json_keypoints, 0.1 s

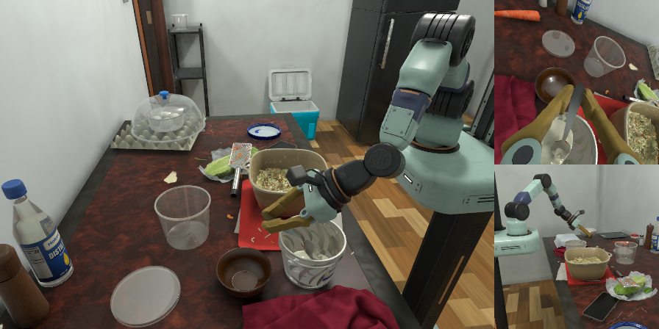R 450 152 897, 73 -22 -65, -15 -97 17, 12. Camera 534 583 1281, -8 -85 -51, -100 10 -1
{"arm": {"points": [362.7, 178.9, 974.8, 452.5, 167.4, 894.4, 447.9, 136.4, 899.9]}}

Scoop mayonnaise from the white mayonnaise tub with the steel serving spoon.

{"arm": {"points": [372.7, 159.3, 978.6, 463.6, 146.3, 900.7, 459.6, 126.8, 901.8]}}
